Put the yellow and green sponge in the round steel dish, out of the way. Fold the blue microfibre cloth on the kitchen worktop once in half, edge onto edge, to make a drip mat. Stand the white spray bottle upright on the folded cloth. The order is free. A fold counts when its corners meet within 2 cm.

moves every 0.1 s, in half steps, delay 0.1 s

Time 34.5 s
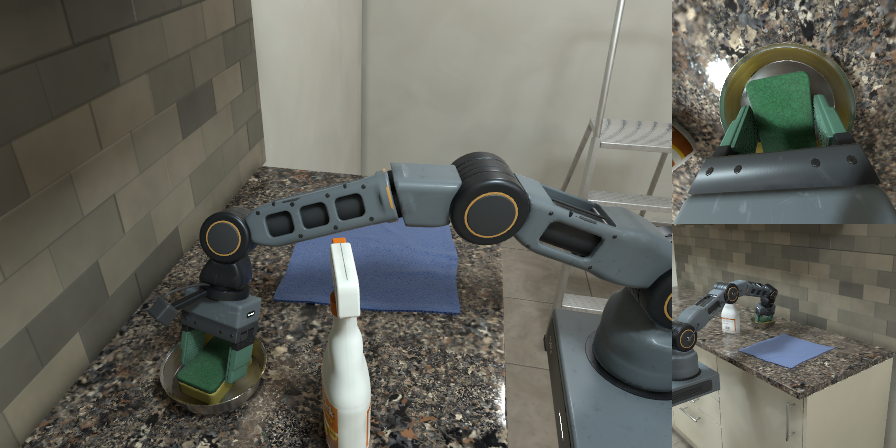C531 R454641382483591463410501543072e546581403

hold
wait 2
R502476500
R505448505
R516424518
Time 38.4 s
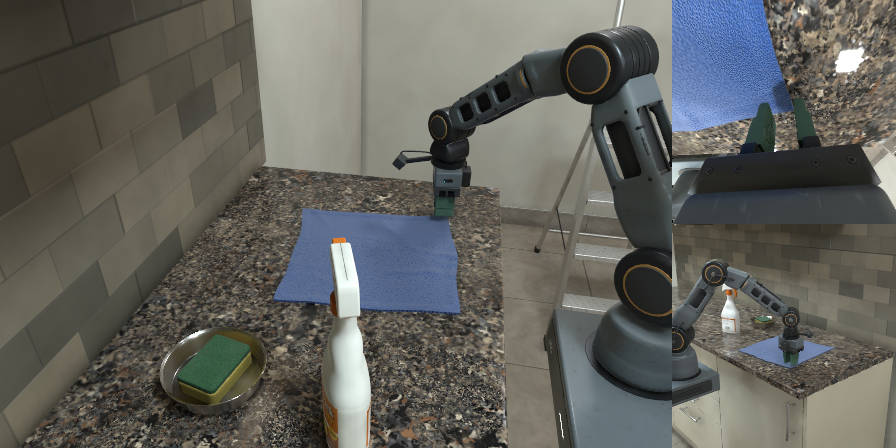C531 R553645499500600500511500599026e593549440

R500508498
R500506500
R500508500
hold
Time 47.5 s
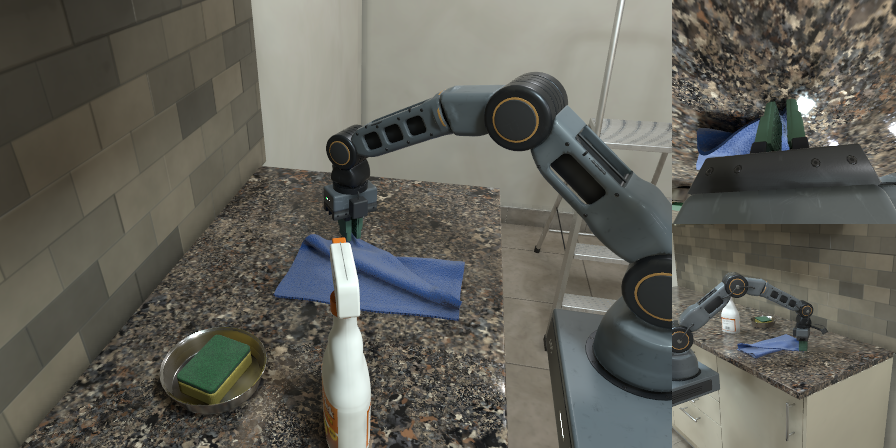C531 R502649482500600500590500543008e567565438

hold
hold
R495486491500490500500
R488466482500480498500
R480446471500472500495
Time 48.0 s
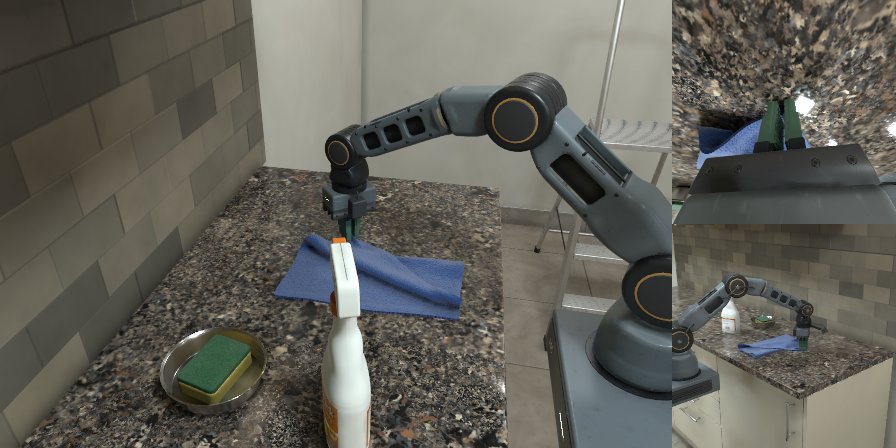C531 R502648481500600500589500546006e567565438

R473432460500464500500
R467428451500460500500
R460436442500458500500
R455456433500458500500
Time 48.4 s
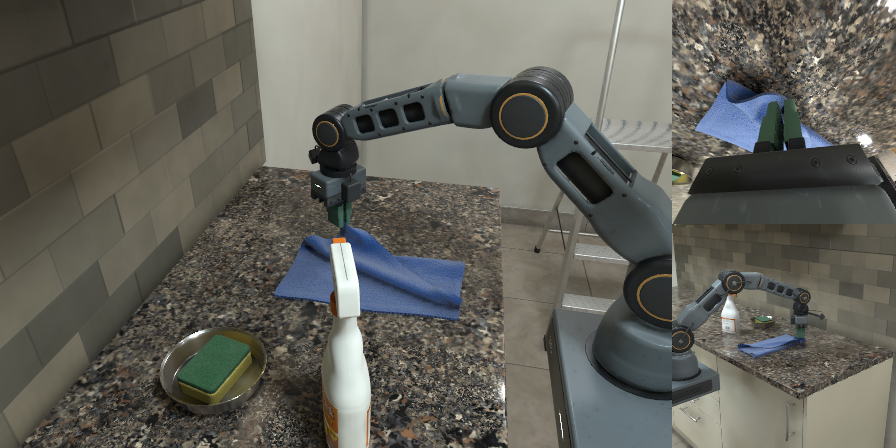C531 R496634473500600500574500567006e568561432

R450478426500458500500
R446500424500458500500
R446516424500458500500
R450528428498460500500
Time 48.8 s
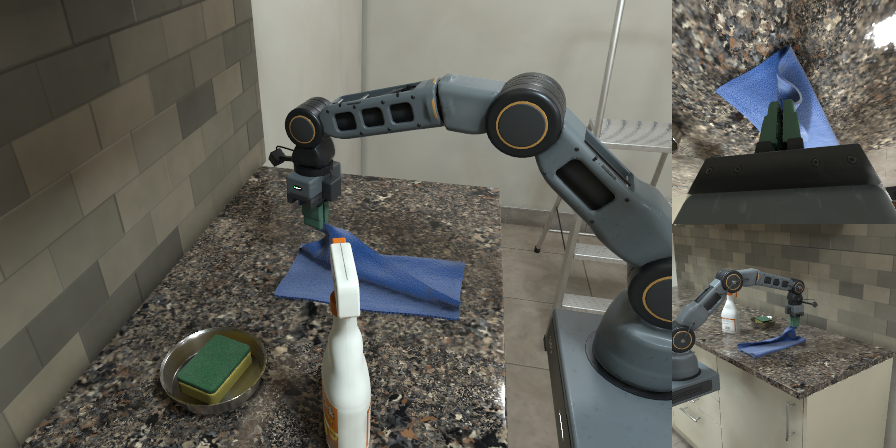C531 R485628457500600501549500587004e563563426

R457532435498462500500
R465530451500470500500
R476522466500480502500
R488512482500488502500
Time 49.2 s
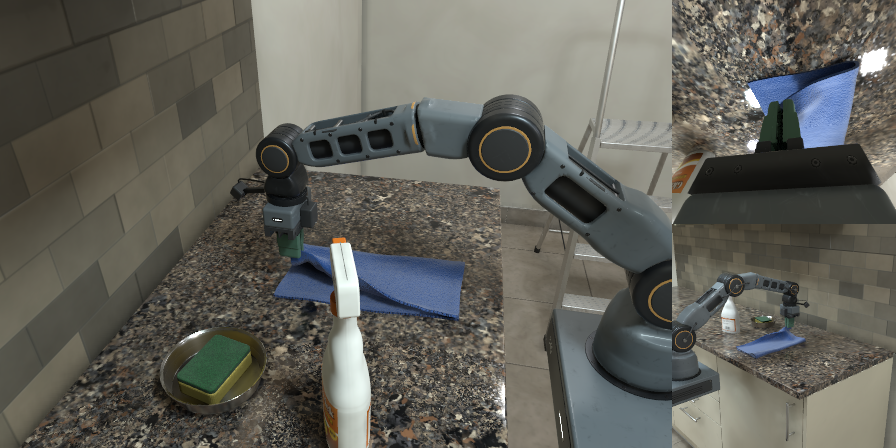C531 R476635443501600500524500597004e556569421

hold
hold
hold
hold
R498518500
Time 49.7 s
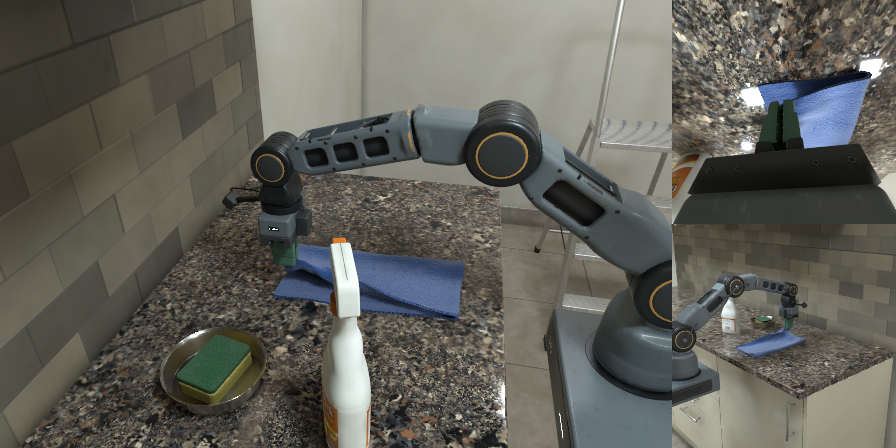C531 R474636441500600500519500598004e555570420

R494538499
R494546499
R496538499
R498522500
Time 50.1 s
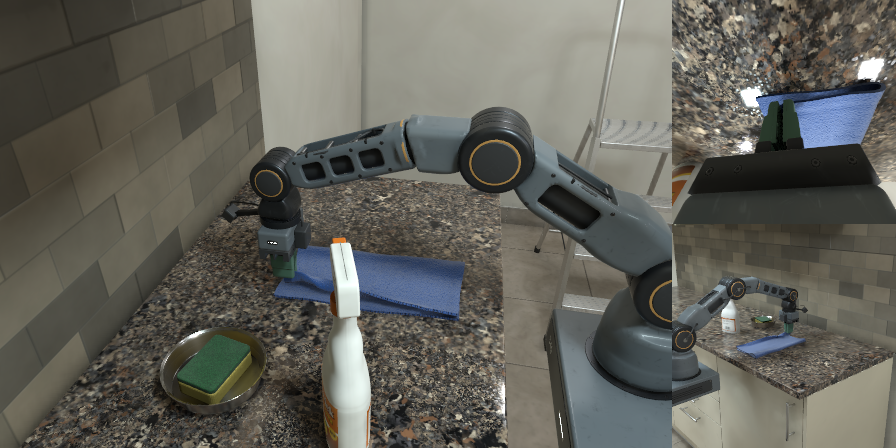C531 R473644441500600500519500598004e554572420

hold
R500500500500498500500
hold
hold
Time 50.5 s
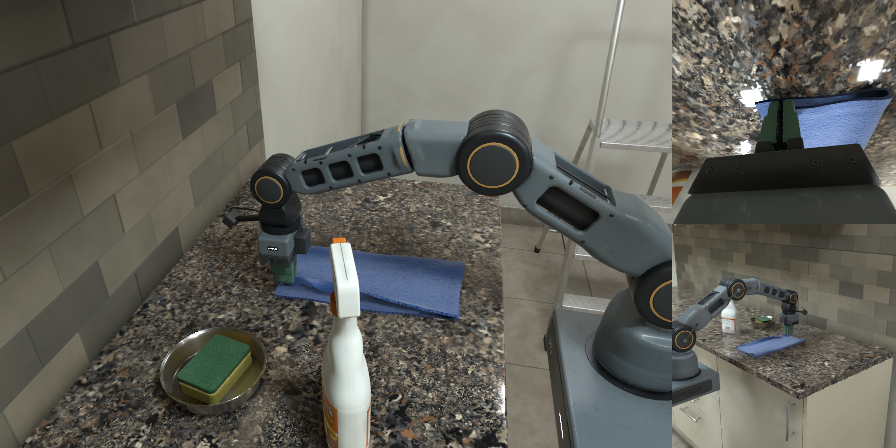C531 R473645440500600500518500598004e553573421

R500500500500500500516
hold
hold
hold
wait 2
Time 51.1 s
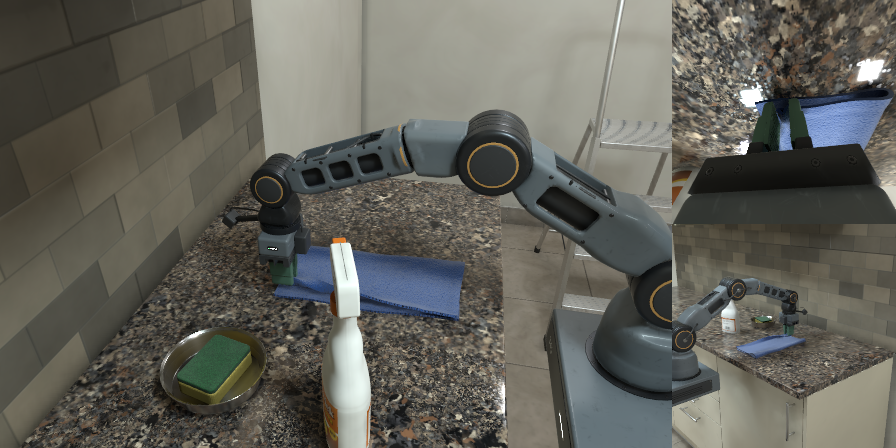C531 R473645440500600500518500598019e553573421

R500496500500500500505
R500476500
R501450496500502500509
R506424483500504500500
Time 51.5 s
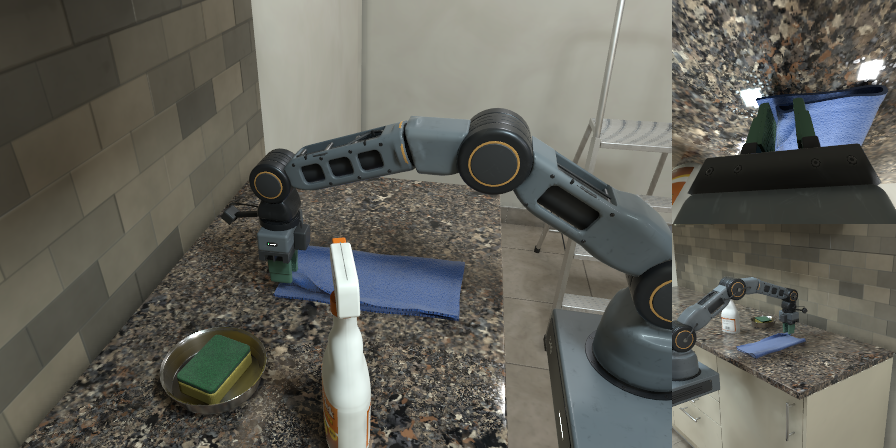C531 R473640440500600500519500598033e554572420

R513408465500508500507
R522404447500522500500
R526408433500536498507
R526412427500544498500
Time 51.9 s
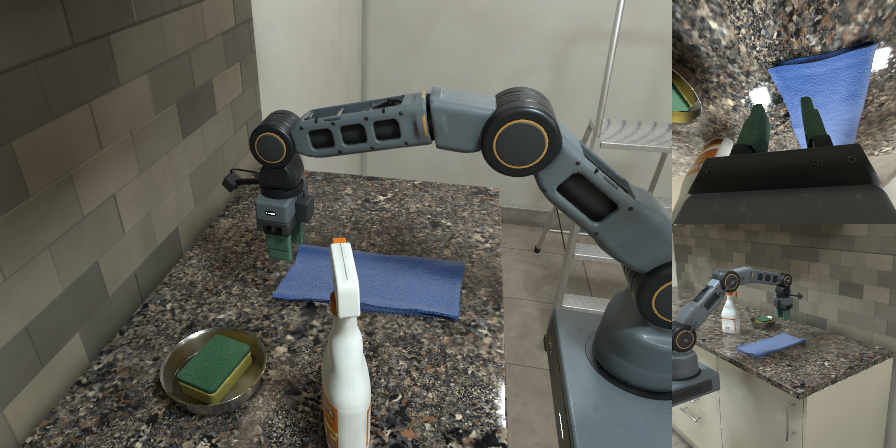C531 R477622431500600500531500595045e559564416

R528412427498544500507
R531412426498544500500
R529412425500544500507
R527414423500544498500
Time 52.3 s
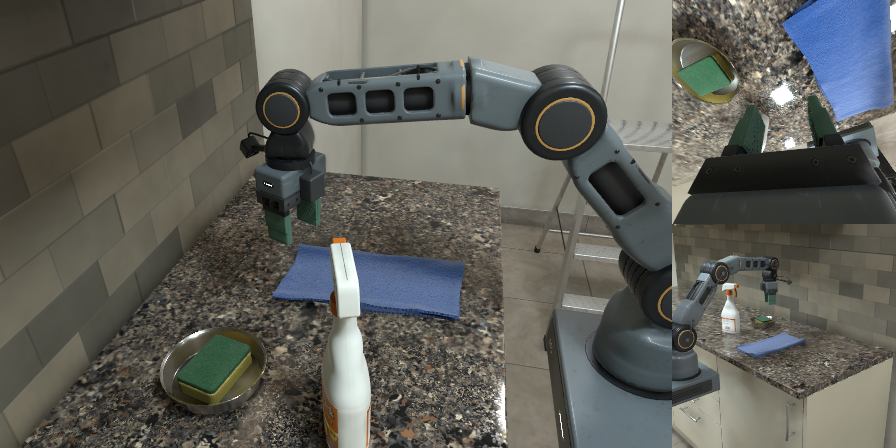C531 R483602415500600500561500580059e567555409

R529418421498544498504
R532426416498544500500
R535436410500544500500
R536448400500544500500
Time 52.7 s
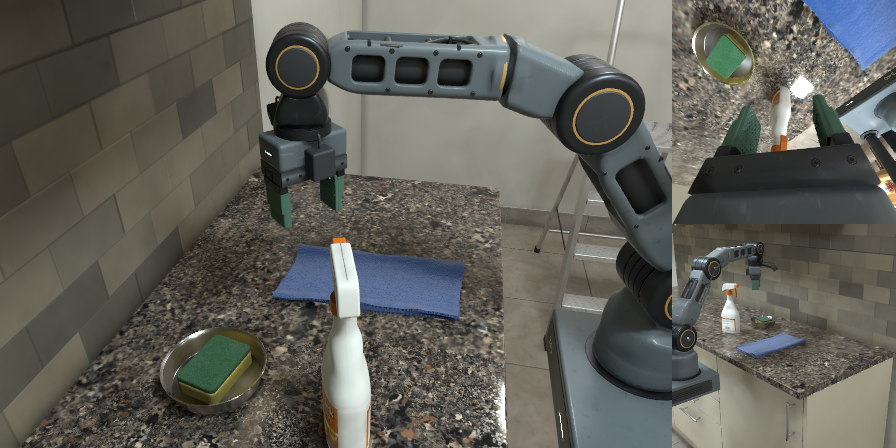C531 R489585397500600500584500555066e573550402

R537462396498544500500
R539476398498542500500
R536490406498538498500
R526498427500530500500
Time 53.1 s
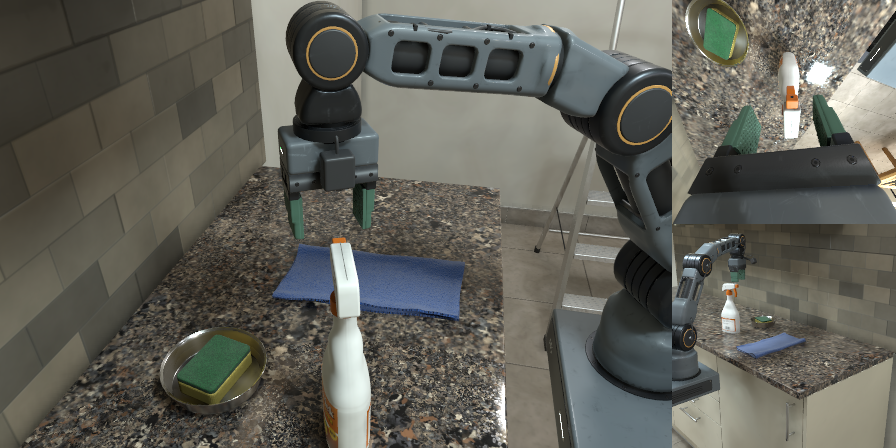C531 R499577372500600500597500522066e579547394

R517502448500520500500
R510500475498510500500
hold
R500500500
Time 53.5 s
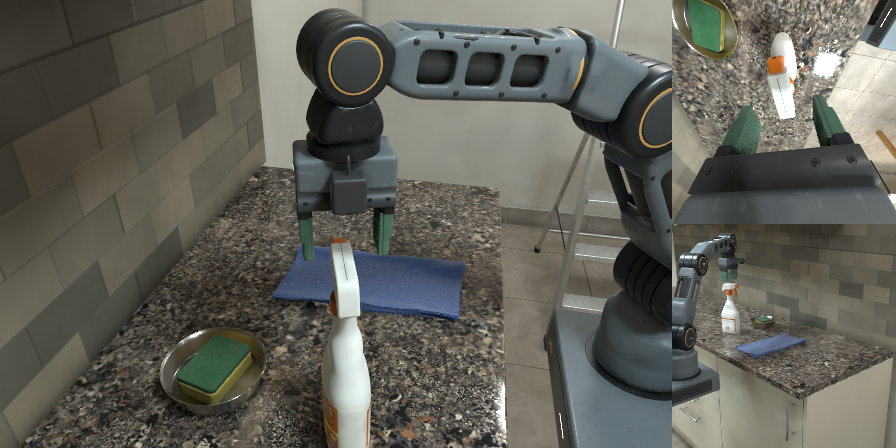C531 R501578365500600500599500512066e580546391

hold
R500504500500500500496
R502516498
R503530496500502500486
R501544494
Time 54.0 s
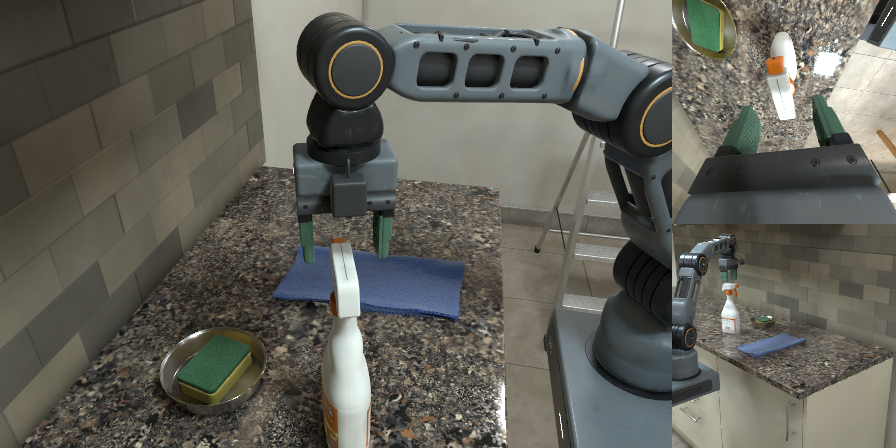C531 R502579365500600500599500512062e581546392

R501554496500502500492
R500548498
R500534500500500500500
R500516500
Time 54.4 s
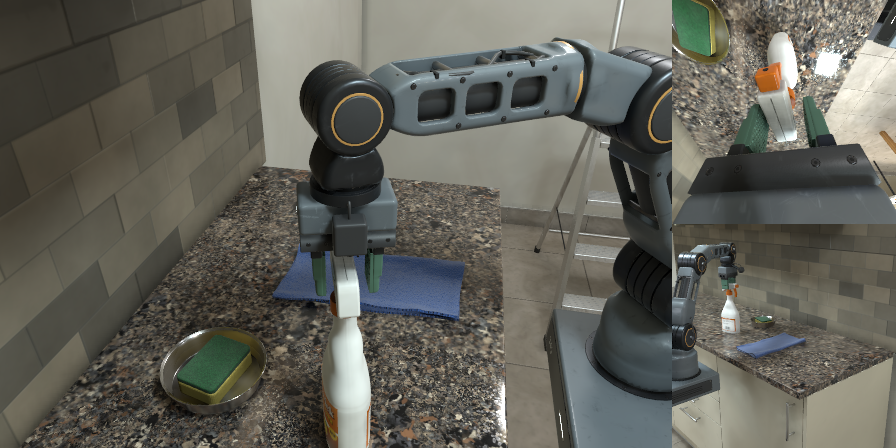C531 R502590364500600500599500511045e582545392

hold
hold
R500498500500500500460
R500500500500500500460
R500500500500500500460
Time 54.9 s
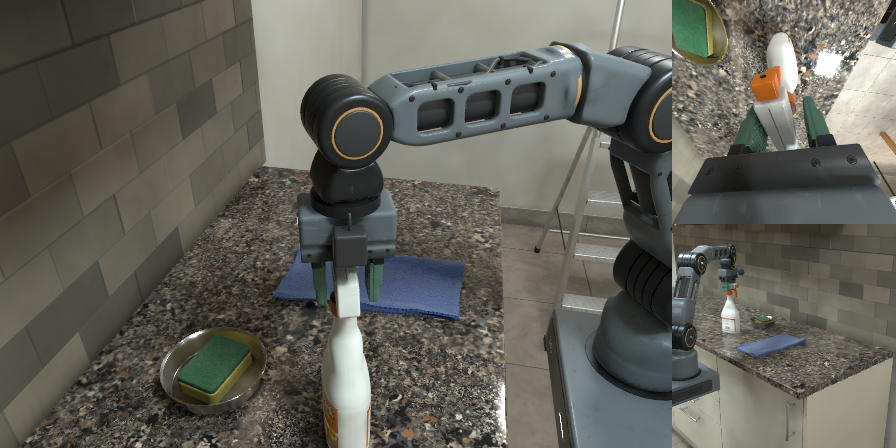C531 R502592364500600500599500511045e582545392

hold
R500500502500500500464
hold
hold
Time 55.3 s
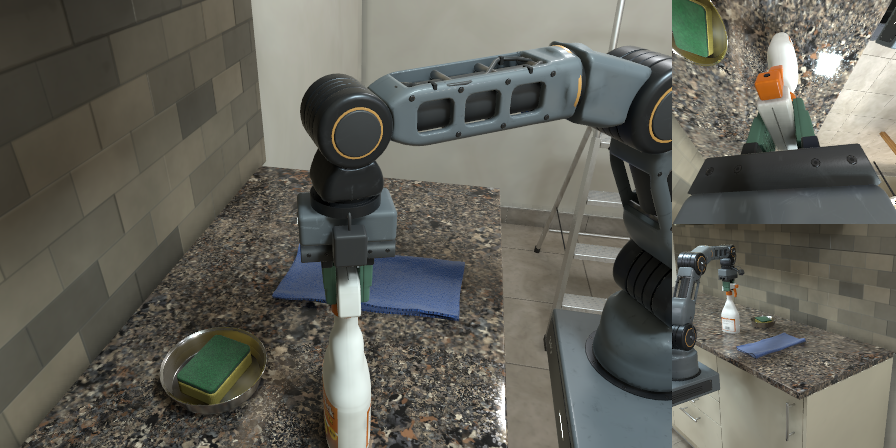C531 R502592364500600500599500511024e582545392

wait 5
R501478506
R504454517
R506436541500494502500
R511432568500484502500
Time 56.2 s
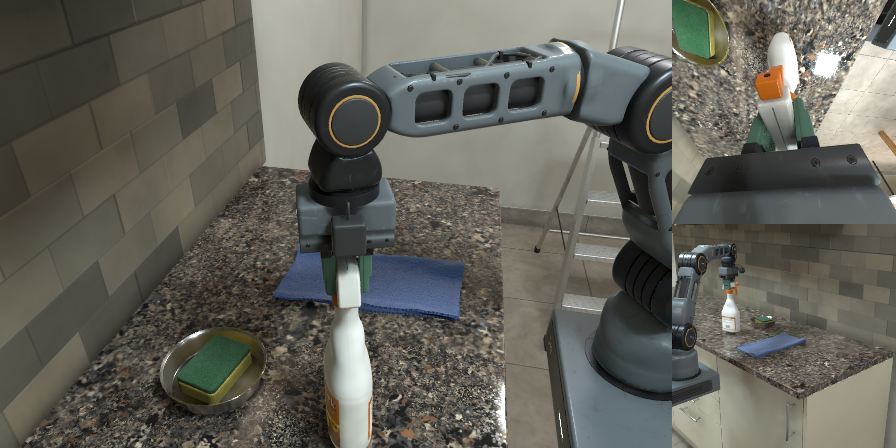C531 R502588366501600500599499511024e582545392

R512454589500466502500
R513482597500450502500
R514496601500444500500
R514494603502444500500
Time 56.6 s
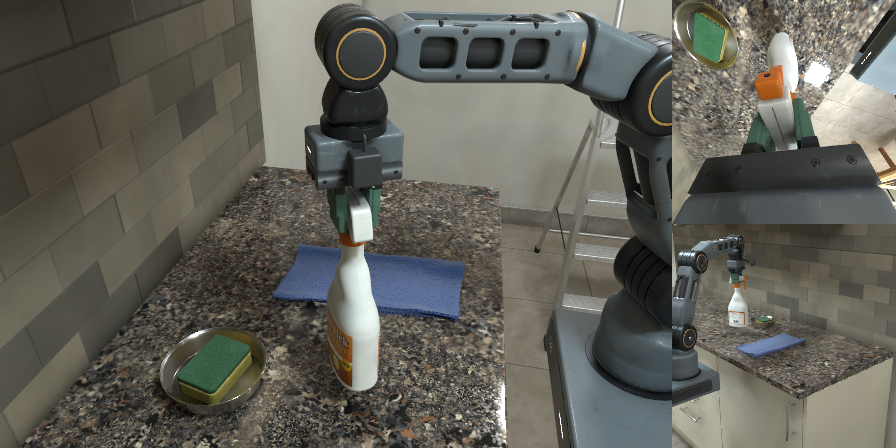C531 R504579384500600500594500535024e587542398

R514494603502444500500
R514494601500444500500
R514496601500442500500
R512496601502442500500
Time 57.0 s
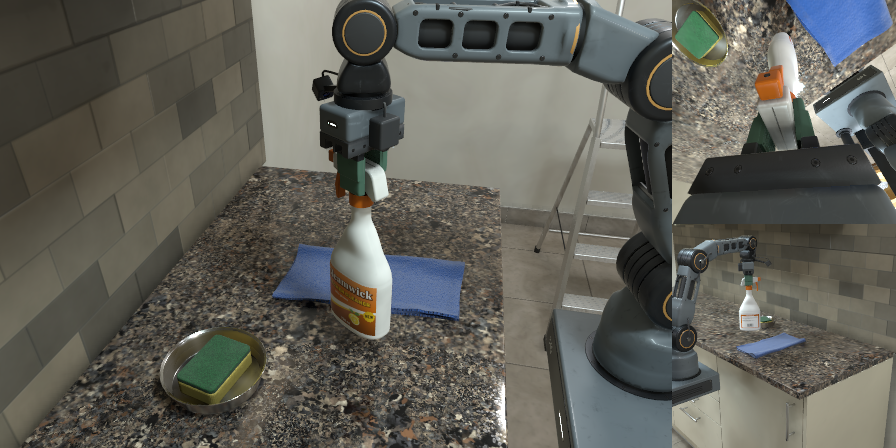C531 R507579406500600500570500571024e591540404

R514494603502442500500
R514496601500446500500
R513508597500456500500
R510522586502466500500
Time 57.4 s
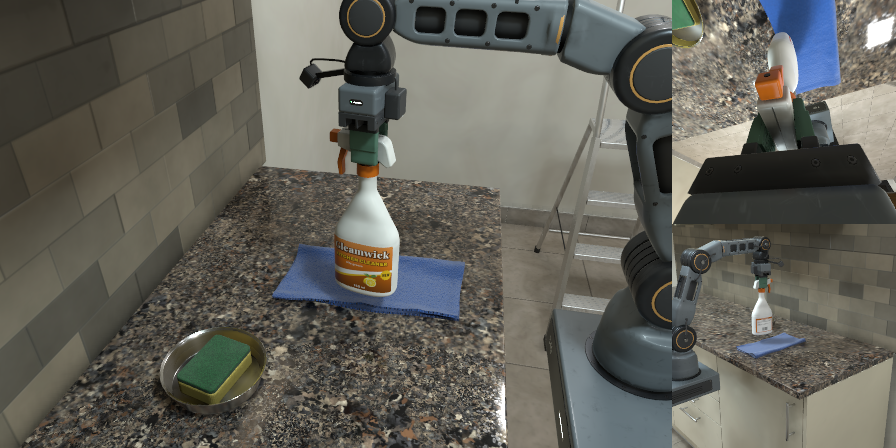C531 R510579429500600499534501594024e592540410

R506534557502482500500
R504538529
R503530510
R501516504
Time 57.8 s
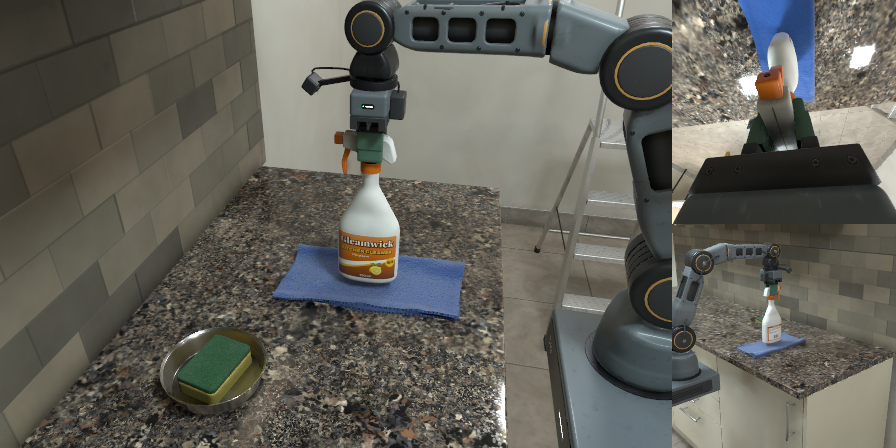C531 R511587442500600500519500598024e592541413

R500504502
hold
hold
R502500498
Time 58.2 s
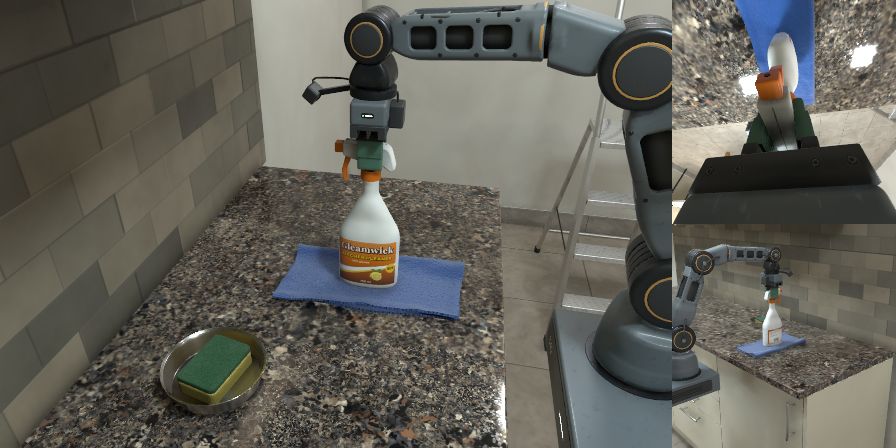C531 R511589443500600500519500598024e591541414

R502506498500500500514
R500504500
hold
hold
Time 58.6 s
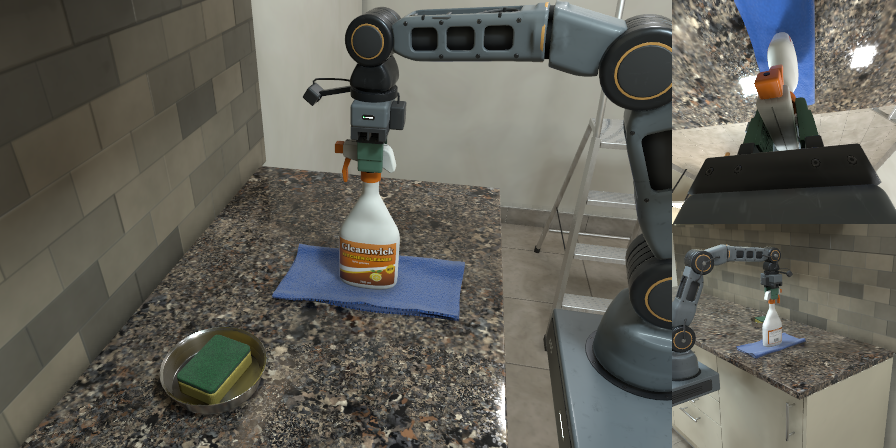C531 R511590443500600500519500598034e591541413

R502496500500500500511
R502478500
R502456498500500500521
R515436492
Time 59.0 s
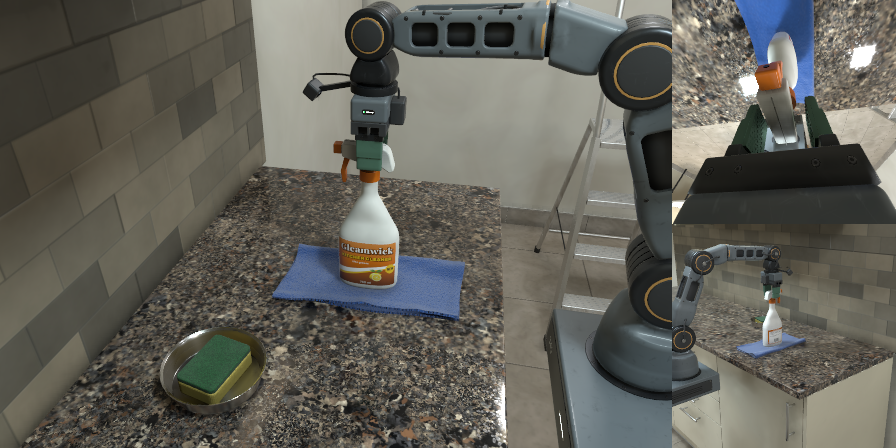C531 R511587443500600500519500598053e592541413

R536428485500500500522
R568450475
R592480466500500500514
R600494464
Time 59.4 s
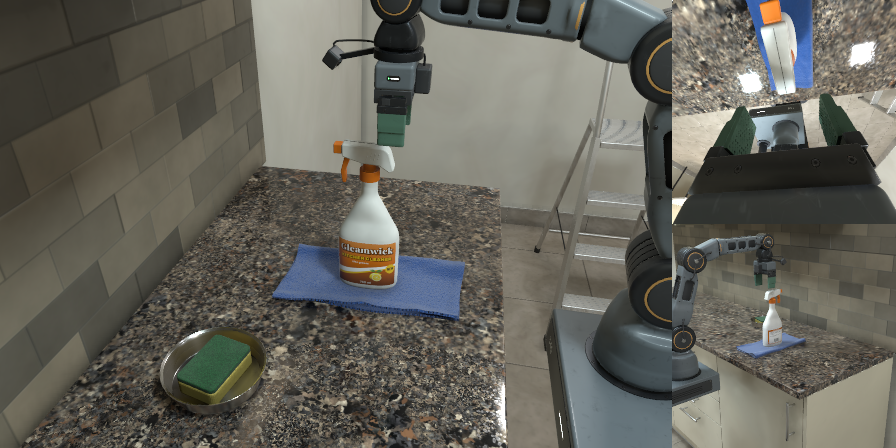C531 R522575439499600500519500598084e599538411

R590496466500500498506
R570498474
R547500480
R523500491
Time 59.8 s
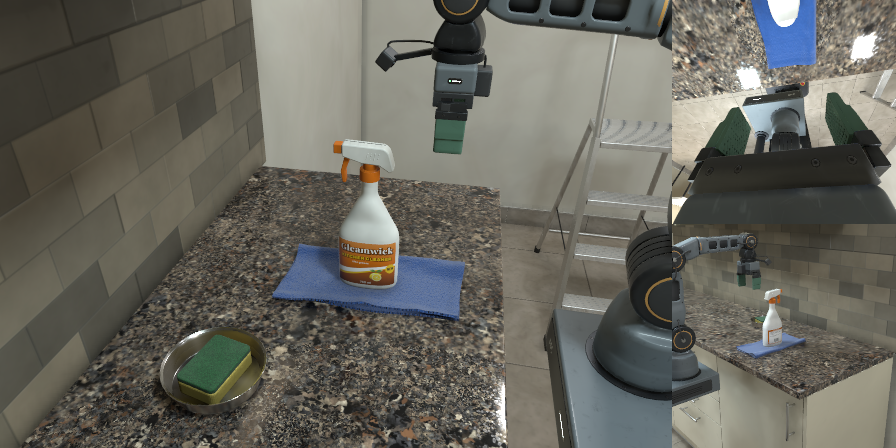C531 R540574432500600501519499598094e618536403

hold
R500500500
hold
hold
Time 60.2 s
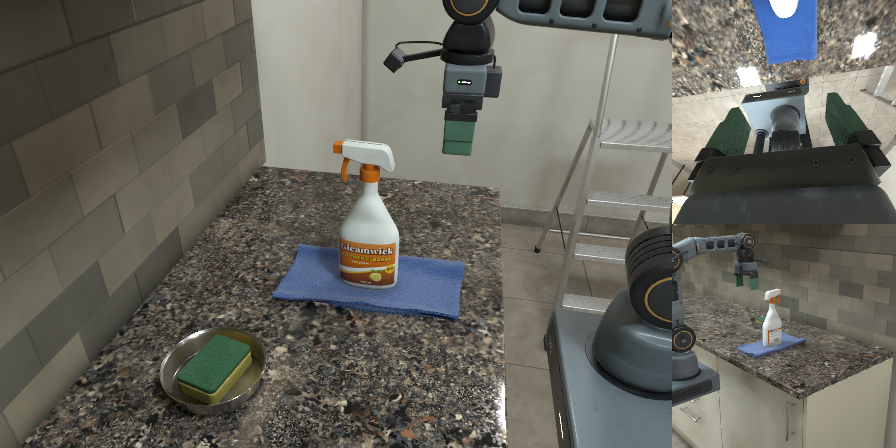C531 R542574431500600501519499598094e621536402

hold
hold
hold
hold
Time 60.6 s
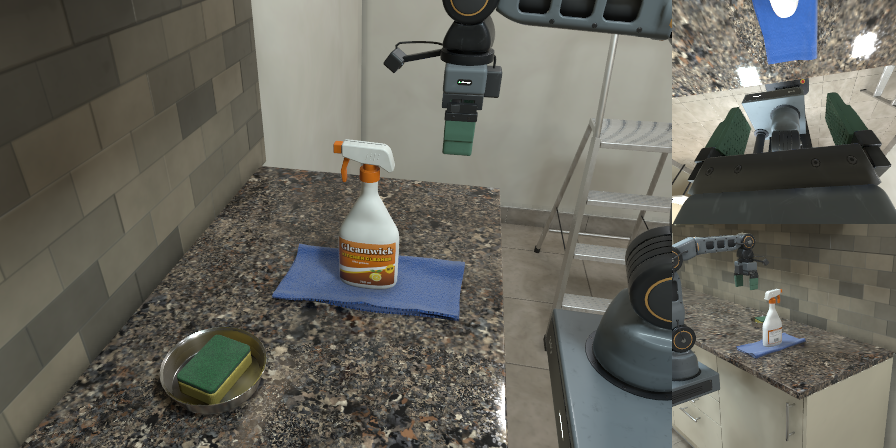C531 R542574431500600500519499598094e621536402

hold
hold
hold
hold
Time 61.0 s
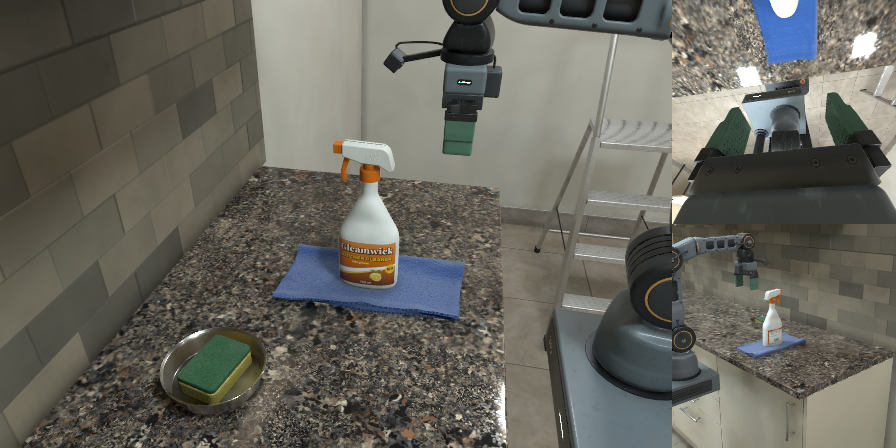C531 R542574431500600500519499598094e621536402

done
